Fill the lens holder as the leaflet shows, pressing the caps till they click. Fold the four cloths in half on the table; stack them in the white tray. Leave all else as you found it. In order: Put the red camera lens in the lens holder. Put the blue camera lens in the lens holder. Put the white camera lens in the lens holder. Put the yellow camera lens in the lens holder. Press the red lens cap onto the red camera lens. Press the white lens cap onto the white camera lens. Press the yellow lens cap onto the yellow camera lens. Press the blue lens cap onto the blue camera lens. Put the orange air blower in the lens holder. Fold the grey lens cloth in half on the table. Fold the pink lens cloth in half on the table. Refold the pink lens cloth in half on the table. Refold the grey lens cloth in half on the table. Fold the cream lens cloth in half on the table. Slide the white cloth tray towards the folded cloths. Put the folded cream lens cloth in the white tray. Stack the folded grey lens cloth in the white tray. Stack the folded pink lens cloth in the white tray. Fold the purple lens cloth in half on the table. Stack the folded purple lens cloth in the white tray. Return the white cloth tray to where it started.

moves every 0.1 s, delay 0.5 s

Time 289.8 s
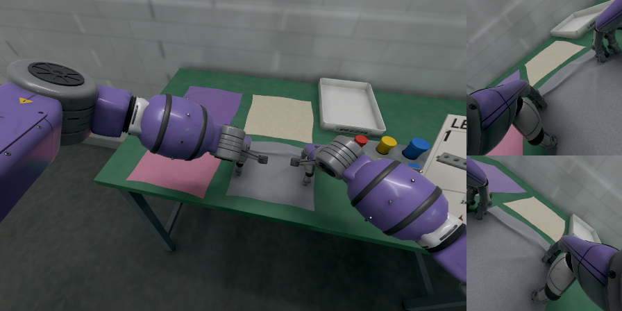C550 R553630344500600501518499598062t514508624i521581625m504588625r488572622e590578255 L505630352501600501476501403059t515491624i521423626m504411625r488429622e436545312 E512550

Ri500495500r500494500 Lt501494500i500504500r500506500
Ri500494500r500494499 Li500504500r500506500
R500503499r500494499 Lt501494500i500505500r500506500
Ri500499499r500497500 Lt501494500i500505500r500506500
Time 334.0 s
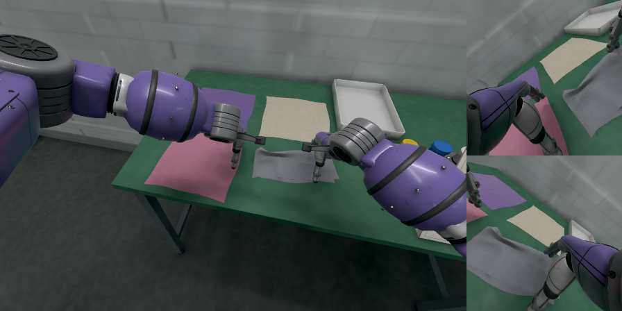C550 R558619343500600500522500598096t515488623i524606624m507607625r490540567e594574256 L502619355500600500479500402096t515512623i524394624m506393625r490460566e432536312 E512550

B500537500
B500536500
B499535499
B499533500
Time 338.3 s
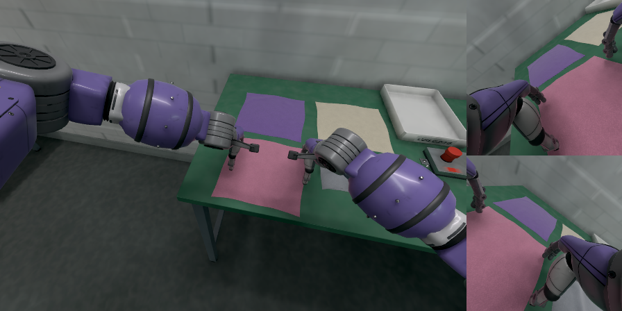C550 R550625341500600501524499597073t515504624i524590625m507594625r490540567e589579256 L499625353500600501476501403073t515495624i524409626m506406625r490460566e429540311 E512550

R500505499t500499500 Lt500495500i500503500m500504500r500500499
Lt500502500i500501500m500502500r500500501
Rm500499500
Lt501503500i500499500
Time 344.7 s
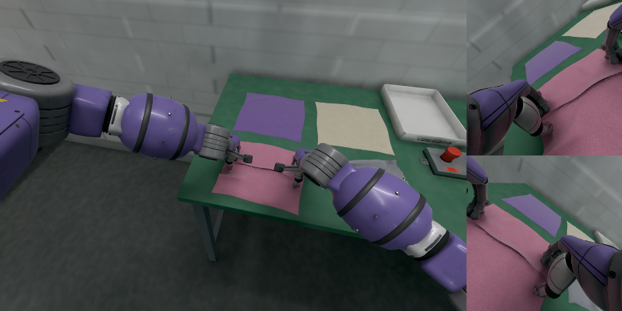C550 R545630339500600501525499597044t515517624i524577625m506576625r490541566e587582255 L497630353500600501475501403021t515471625i524435625m506434625r490460566e428543310 E512550

R500503497
R499503496i500495500m500496500
R499503497t501508499i500497500e502499499
R500503498t503524494i499489498m500489497r500500498
Rt505538485i498481494m500482493r500500497
Rt504536486i498482495m500483494
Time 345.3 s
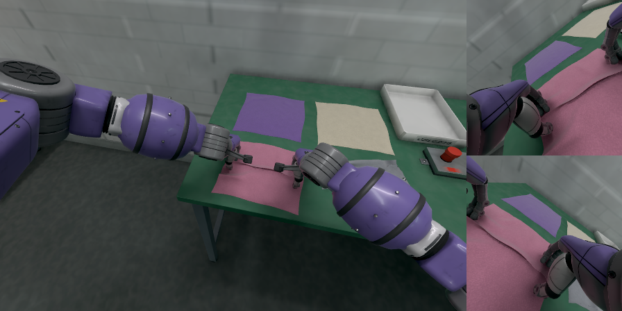C550 R545630338500600501525499597041t514518624i524574625m506575625r490541566e587582254 L497630353500600501475501403022t515471624i524435625m506434625r490460566e428543310 E512550

Rt501514495i499490498m500491498r500500497
Rt499496504i500497501m500500503r500500497
Rt498478509i501506503m500508506r500499503
R499501498
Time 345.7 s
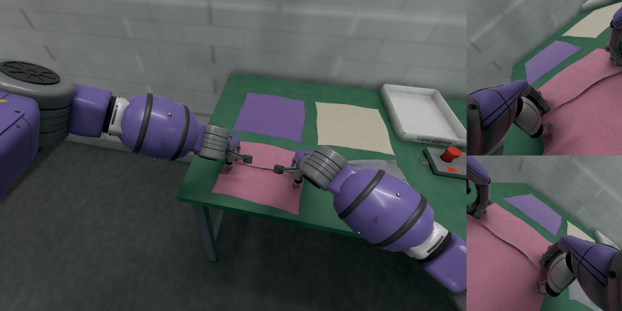C550 R545630337500600501525499597019t516533622i523566624m506567623r490541565e588581254 L497630353500600501475501403022t515472624i524435625m506434625r490460566e428543310 E512550

R499501497i501508502
R499502496i501507502m500504501
R499502497t499494501i501505501 Lt499506501
R499503498i501504501m500503500
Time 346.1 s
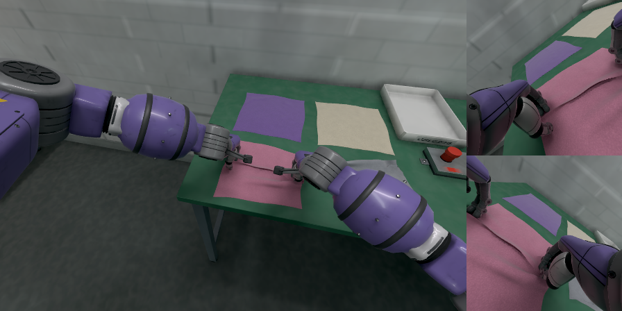C550 R545631337500600501525499597000t517549618i523558623m506556622r490541561e587581254 L497630353500600501475501403022t515472624i524435625m506434625r490460566e428543310 E512550

R499503499t499495501m500501500
Rt499495501
Ri501502501m500499500
Rt500495501
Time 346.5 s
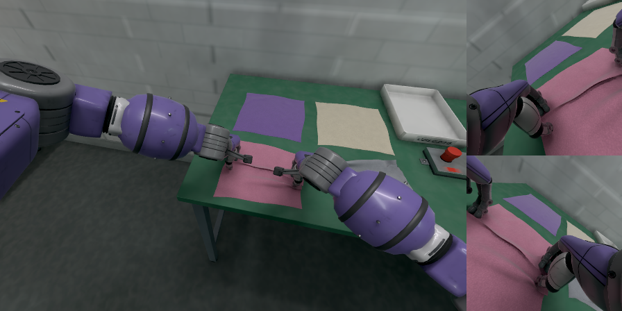C550 R545630336500600502525498597016t515533624i524564625m506563625r490540566e588582253 L497630353500600501475501403022t515472624i524435625m506434625r490460566e428543310 E512550

Rt500494501
Rt500495501
Ri500501500
Rt500506500i497495499m498496500
hold
Rt501508500
Rt502511499
Rt503514498m500499500
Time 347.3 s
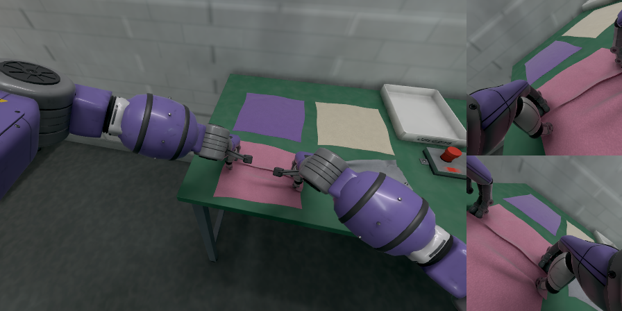C550 R545630336500600502525498597020t515529624i524565626m506564625r490540566e588582253 L497630353500600501475501403022t515472624i524435625m506434625r490460566e428543310 E512550

Rt503515497
Rt503515496
Rt502509497
Rt500498500
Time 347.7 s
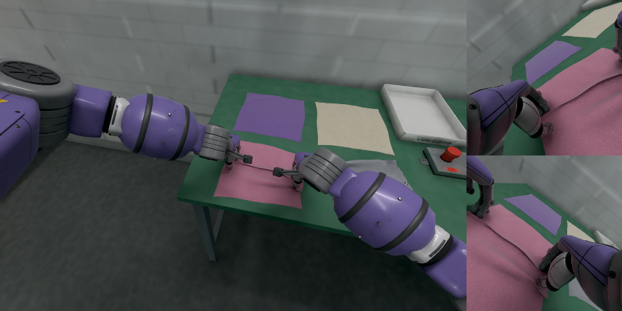C550 R544630336500600501525499597012t514533625i521560625m504560625r490540566e588582253 L497630353500600501475501403022t515471624i524435625m506434625r490460566e428543310 E512550

Rt499492501 Lt500506501
Rt499491502
Rt499493501
hold
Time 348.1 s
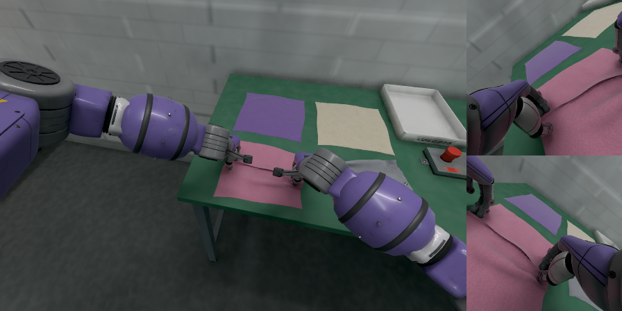C550 R545630336500600501525499597000t517546623i521560625m504559625r490540566e588582253 L497630353500600501475501403022t515472624i524435625m506434625r490460566e428543310 E512550

Lt500495500i497506500m498506500
Lt501488500
Lt501489500
hold
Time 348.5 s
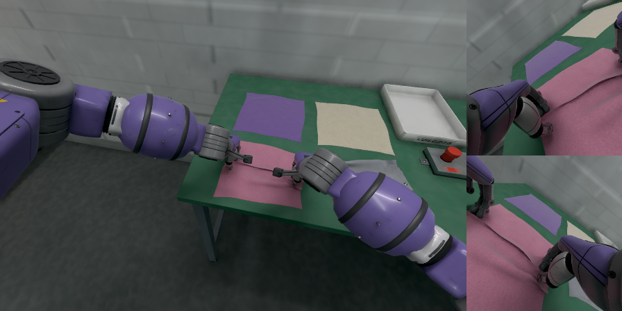C550 R545630336500600502525498597005t516539623i521559625m504559625r490540566e588582253 L497630353500600501475501403022t515472624i524435625m506434625r490460566e428543310 E512550

hold
hold
hold
hold
hold
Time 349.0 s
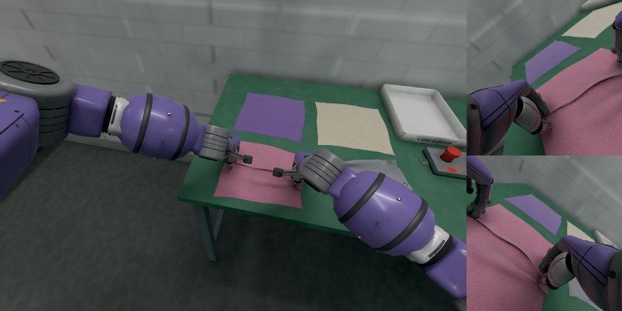C550 R545630336500600502525498597006t516538623i521560625m504559625r490540566e588582253 L497630352500600501475501403012t515468626i521441625m504440625r490460566e428543310 E512550

hold
R501496500 L499498502e500496501
R501490501 L500492503e500492502
R503490510 L504491510e504493502
R505494518 L506495517e509496503
R506498522 L507498521
R506500522 L506499522
R507498523 L507497522
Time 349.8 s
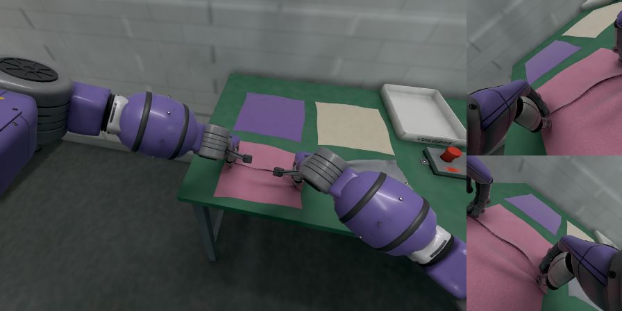C550 R545628335500600501525499597008t516536624i521560625m504559625r490540566e588581253 L497628352500600501475501403006t516462625i521441625m504440625r490460566e428541310 E512550

R506499522 L506499521
R505501520 L505502518
R505502518 L505503516
R505503515 L505504515e514502501
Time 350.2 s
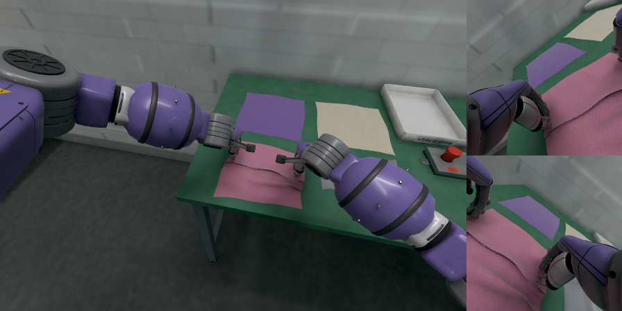C550 R547627344500600501525499597008t515536624i521560625m504559625r490540566e586579258 L500627360500600501475501403005t516461624i521441625m504440625r490460566e433540311 E512550

R505503514 L504504515e514502501
R503505509 L502505510
R501508503 L501507503
R500508500 L500507501
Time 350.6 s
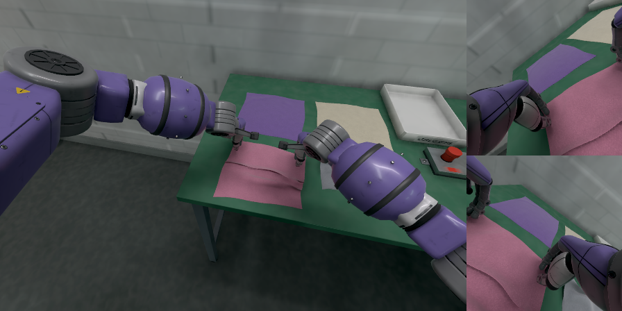C550 R550627353500600501525499597008t515536624i521560625m504559625r490540566e583577263 L502627369500600501475501403005t516461624i521441625m504440625r490460566e438541312 E512550

R500507500 L501507500
R501505503 L501505502
R502502507 L501504503
R502502509 L501504504
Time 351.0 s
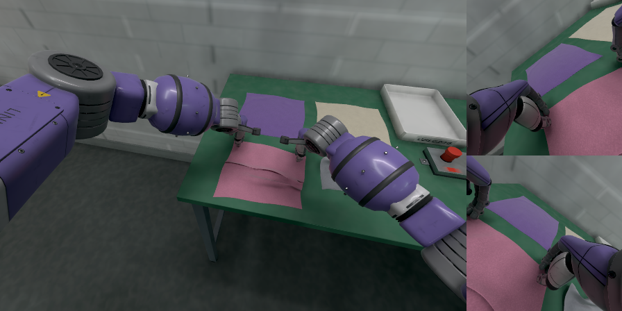C550 R551629357500600501525499597008t515536624i521560625m504559625r490540566e581577265 L503630373500600501475501403005t516461624i521441625m504440625r490460566e443543313 E512550

R502503510 L500505504
R503503510t501505499 L500505504
R503503510t502510498 L500505505
R503503510t502514497 L500505506
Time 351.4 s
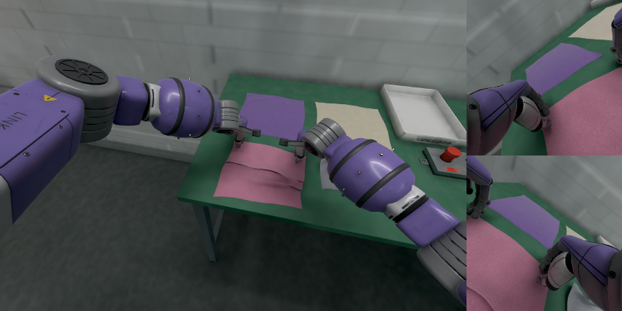C550 R551630358500600501525499597011t515534624i521560625m504559625r490540566e579577267 L504630374500600501475501403007t515462625i521441625m504440625r490460566e444544313 E512550

R503503510t503516497 L500505506
R503503510t502513497 L500505506
R502502510t500502500 L500505506
R502502510t499493502 L500505506
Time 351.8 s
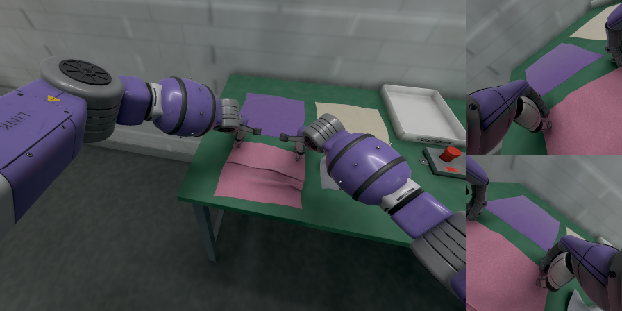C550 R552630362500600501525499597010t515534625i521560625m504559625r490540566e577576269 L504630375500600501475501403012t515467626i521441625m504440625r490460566e445544313 E512550

R503502510t498491502 L500505505
R503502510t499493501 L501505505
R502503509t499496500 L501505506
hold
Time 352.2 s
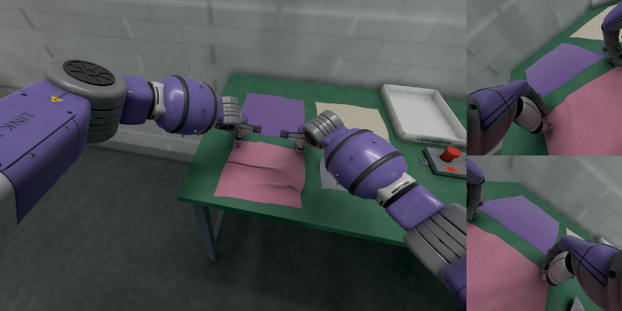C550 R553630366500600501525499597000t517546622i521558624m504558624r490540566e575574272 L504630377500600500475500403014t515470626i521441625m504440625r490460566e446545313 E512550

R502504503
hold
hold
hold
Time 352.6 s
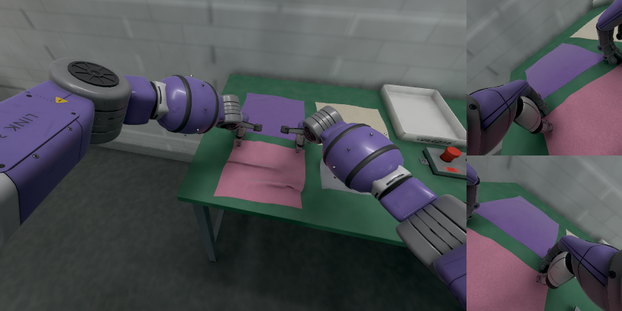C550 R554630369500600501525499597011t515533625i521560625m504559625r490540566e572573274 L505630378500600500475500403014t515470626i521441625m504440625r490460566e448545313 E512550

R501499501 L499498502t501499497i503496500m502496500
R501495500e506496500 L499492501t501505497i503490500m502490500
R500494496498500500500t500502500 L498491494t500511498i503489500m501490500
R498497489497500501500 L496494485t500509500e487491501
R496500486496500501500 L495497480i500497500e485492500
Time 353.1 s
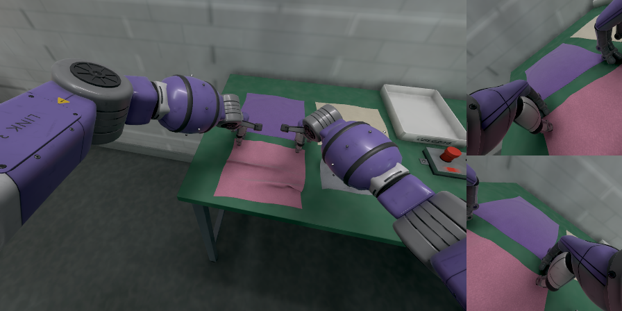C550 R554630370500600501525499597013t515531625i521560625m504559625r490540566e572572275 L505630378500600500475501403014t514470626i521441625m504440625r490460566e448545313 E512550

R497500487496500501500 L495498481e485494499
R496500488495500501500 L496498481t500500501e486496499
R496501488495500501500 L496499481e487497499
R498502493 L496499483e488497498
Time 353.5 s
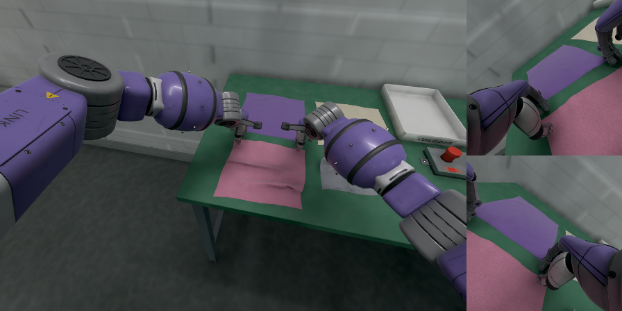C550 R553628367499600499525501597009t515535624i521560625m504559625r490540566e574572274 L504627375500600501475501403030t515475623i524430625m506430625r490460566e443542313 E512550

R500505498 L496500486
R500507501 L496501488
R501507501 L496501489
R501503503 L497500492
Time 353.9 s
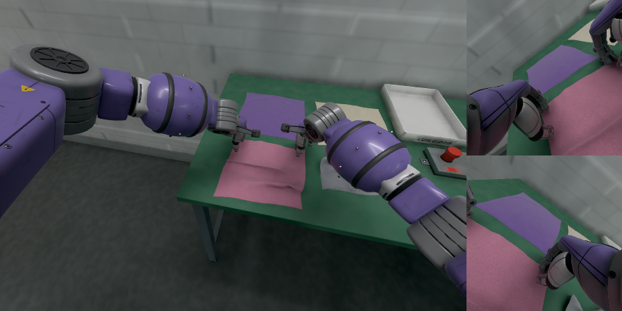C550 R551628361498600492525508596009t515535625i521560625m504559625r490540566e576572272 L502626366500600501475501403032t515477625i524430625m506430625r490460566e437540312 E512550

R501503504i500501501 L498500494
R501502505 L498501496
R501502505 L499501496
R502502505 L499501496
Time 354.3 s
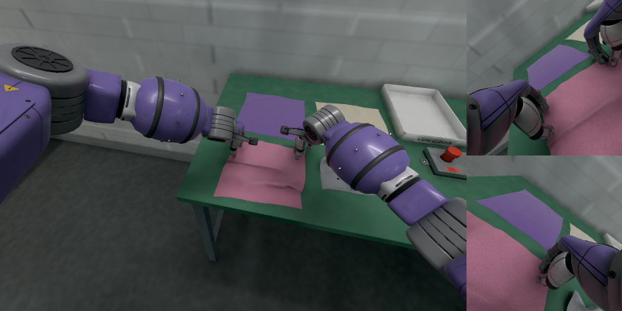C550 R552630361498600492525508596008t515535625i521558624m504559625r490540566e576573272 L500626361500600501475501403032t515476625i524430625m506430625r490460566e433540312 E512550

R502502506 L499500496
R502502506 L499500496
R502502506 L500500496
R501502506 L499501496
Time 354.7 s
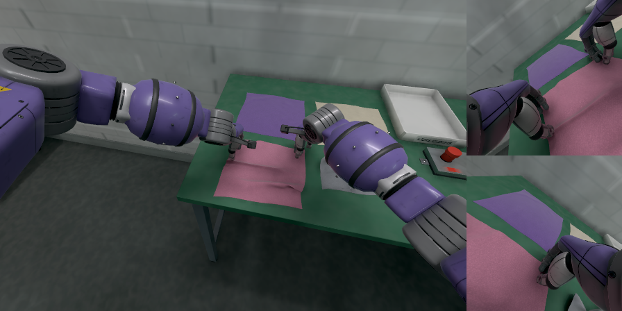C550 R552630363498600492525508596006t515535625i521555624m504557624r490540566e575572273 L499626359500600501475501403032t515476625i524430625m506430625r490460566e432540312 E512550

R501502506 L499501495
R501502506 L499501495
R501501506 L499501496
R502501506 L499501496
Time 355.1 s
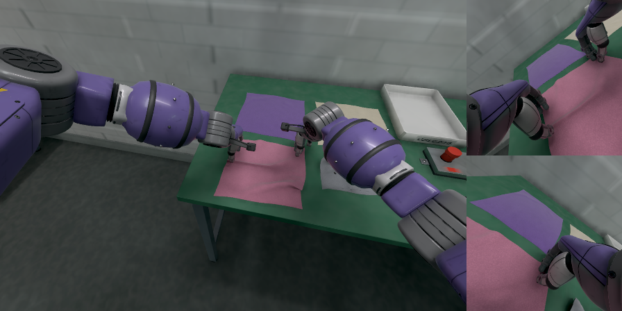C550 R553630365498600492525508596005t515535625i521554624m504557624r490540566e573571275 L499626357500600501475501403032t515476625i524430625m506430625r490460566e431540311 E512550

R502502506 L499501496
R501502504
hold
L500500500
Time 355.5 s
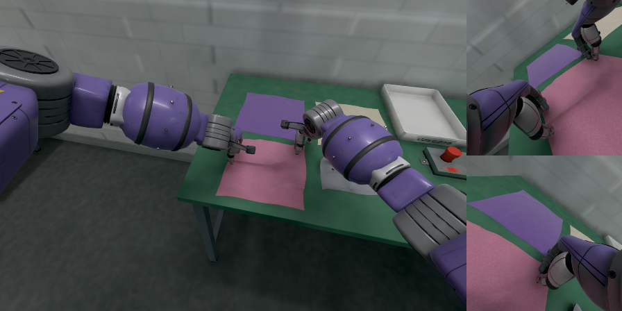C550 R553630367498600492525509596006t515535625i521555624m504557624r490540566e571570276 L499626355500600501475501403032t515476625i524430625m506430625r490460566e430540311 E512550

hold
hold
hold
R501496501t500494500i504511502m503508502 L501501500500497500500t500498499e503498501
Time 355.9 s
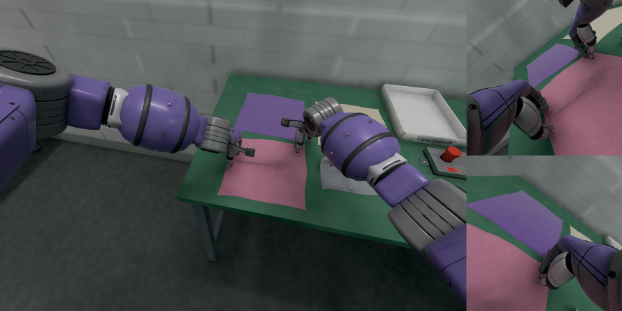C550 R553630369498600492525508596006t515535625i521555624m504557624r490540566e570569278 L498626354500600501475501403032t515476625i524430625m506430625r490460566e429540311 E512550

R501491499t500491500i505517502m503514502 L501501499500495500500t500490498i500504499m500503499r500500499
R499492489501499500500m503511501 L502501499500496500500t500498500i500502500m500501500r500500499
R496498477502498500500i500505500m500504500 L501502499t500494499i500503500m500503500
R496501471503498499500i499499500 L501502499t501485495i499508498m500508498r500500497
R496500470503498499500t500499500 L501502499t500499500i500501500m501500500r500500501
R495500469503498500500 L501502500500499500500t500507502i500498501m500498501r500500501
R495500471503498500500e520507478 L500502500t499512503m500496502
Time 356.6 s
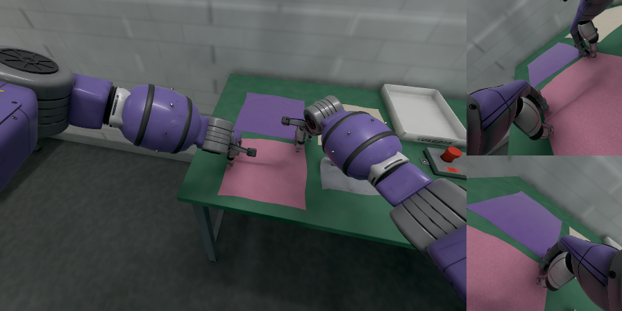C550 R553628368498600492525508596023t515529625i524567626m507567626r490540566e573570275 L498626354500600501479501402025t515471624i524432625m506431624r490460566e430540311 E512550

R495500472503498499500 L500502499
R496500474502498499500 L500503499
R498504484501498500500 L501505500
R500507495 L501507500
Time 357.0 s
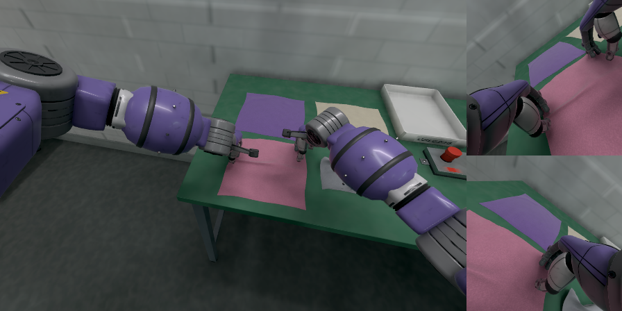C550 R551628356499600497522503597027t515526625i524569626m506569626r490540566e582576265 L499627353500600501480501402014t516464622i523436624m506435624r490460565e431541311 E512550

R500508500 L500508500
R499508501 L500508500
hold
R500504500
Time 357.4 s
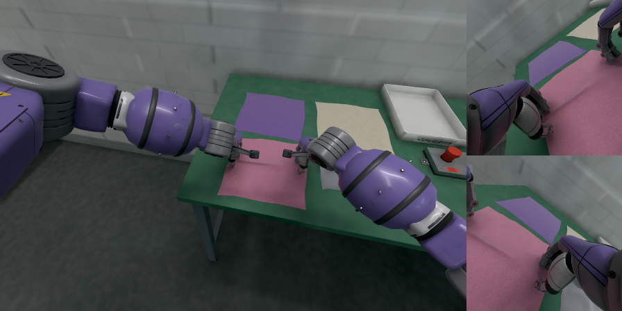C550 R550628345500600501519498598027t515526625i524568626m506568626r490540566e588578257 L499628353500600501481501402027t515474624i523432626m506432625r490460566e431542311 E512550

Li501500500
hold
Lt501500501m501500500
Rm500499499
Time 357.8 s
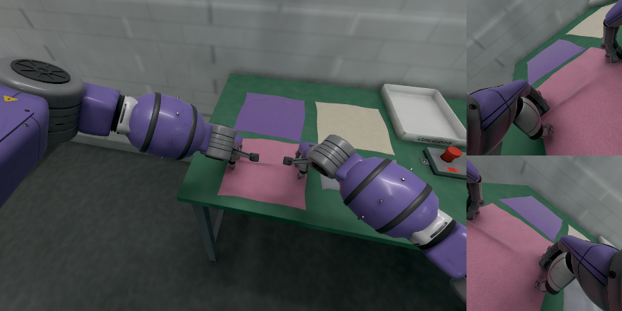C550 R549630345500600502519498598028t514526625i524568626m506568626r490540566e588579257 L499630353500600501481501402027t514474624i523433626m506432625r490460566e432544311 E512550

Ri497494500m498494500
Rt502510500 L499504500
Rt503513499m498495500 Lt502501500
Ri499497499 Lm499500500
Rt503511499
hold
Lt502502501i499500500
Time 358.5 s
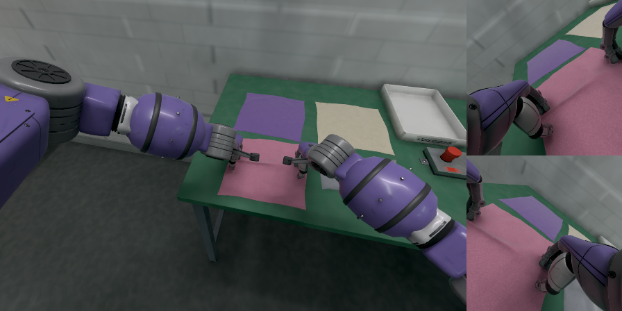C550 R549630345500600501519499598025t514526624i523566626m505565626r490540566e588579257 L499630353500600501481501402026t514474625i524433626m507432625r490460566e432543311 E512550

hold
hold
hold
Lt502493500i498506500m498506500
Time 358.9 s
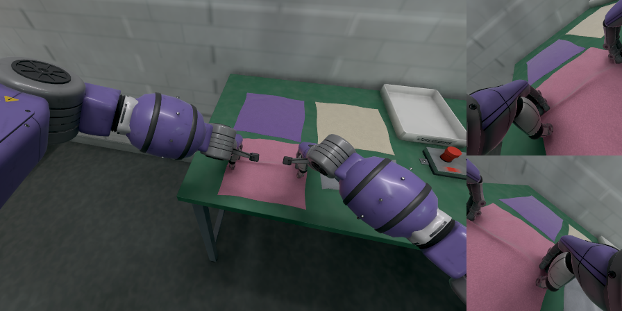C550 R549630344500600501519499598016t515531626i521562625m504562625r490540566e588579257 L499630353500600501481501402026t515473624i524433626m506432625r490460566e432543311 E512550

Lt503488499
Lt504483498
Lt505479497
Lt505478495
Lt504483495
Lt501500498i500499500m500499500
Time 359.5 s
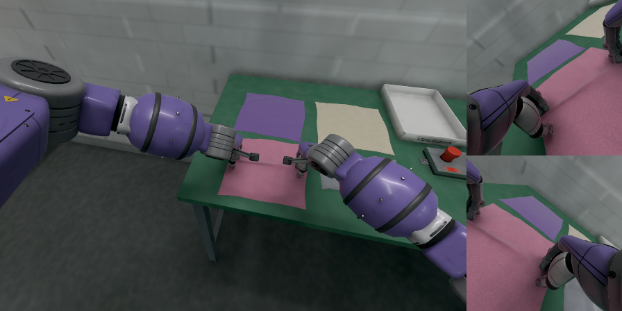C550 R549630345500600501519499598016t515531626i521562625m504562625r490540566e588579258 L499630353500600501480501402020t515472625i522436626m504436625r490460566e432543311 E512550

Lt499509501
Lt498512502
Lt498510502
Lt499506501
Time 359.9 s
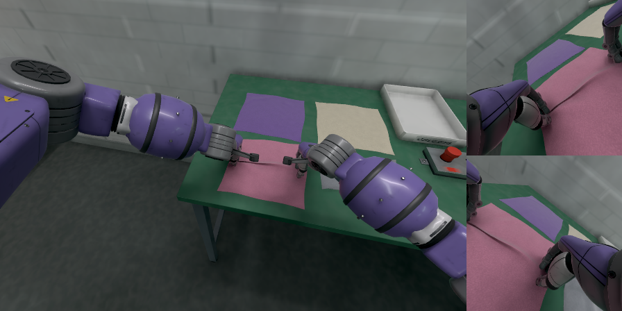C550 R549630344500600501519499598016t515531626i521562625m504562625r490540566e588579257 L499630353500600501481501402000t518455623i521439625m504439625r490460566e432544311 E512550

Lt498508502
Rt502510498i500495500m500495500 Lt497512502
Rt503519496 Lt497515502
Rt504526493 Lt496517502
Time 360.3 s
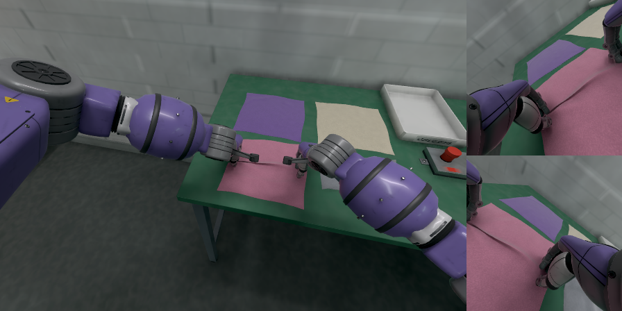C550 R549630344500600501519499598016t515531626i521562625m504562625r490540566e588579257 L499630353500600501481502402009t517463624i521439625m504439625r490460566e432544311 E512550

Rt504530490 Lt496516502
Rt502518493 Lt496513502
Rt500498500 Lt496509502
Rt500492502 Lt497503502
Rt500491502 Lt498498501
